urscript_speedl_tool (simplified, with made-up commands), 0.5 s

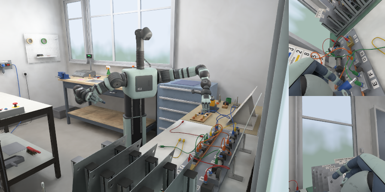R -241 313 1101, 88 41 -25, -4 -46 -89, 17, tips 12 19 105, 13 60 105, 5 37 62, -8 34 55. L 379 426 1219, 0 99 -12, 22 11 97, 3, tips 14 -28 105, 13 -49 106, 5 -38 52, -8 -36 46. Base. Camera 632, 0 25 97, 100 1 0

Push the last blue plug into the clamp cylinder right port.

right: speedl(in_tool([-0.001, 0.000, 0.000, 0.00, 0.00, 0.00]), a=5)
right: rq_move(202)
right: set_thumb([0.000, 0.000, 0.000])
right: set_index([0.000, 0.000, 0.000])
right: set_middle([0.000, 0.000, 0.000])
right: set_ring([0.000, 0.000, 0.000])
left: speedl(in_tool([-0.135, -0.078, 0.008, 0.06, -0.68, 0.24]), a=5)
left: rq_move(255)
left: set_thumb([0.004, -0.023, -0.012])
left: set_index([0.006, 0.022, -0.014])
left: set_middle([0.000, 0.000, 0.000])
left: set_ring([0.000, 0.000, 0.000])
set_base([0.000, 0.000, 0.000])
